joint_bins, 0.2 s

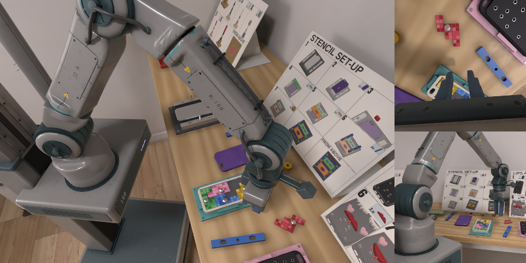R joints -9 35 -23 105 19 44 -1, 555 -72 71, 0 0 -100, -39 -92 0, 26. Torso joints 480. Camera 504 -362 644, -18 66 -73, 98 14 -11

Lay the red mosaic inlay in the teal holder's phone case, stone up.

141 147 139 89 120 145 100 61 128
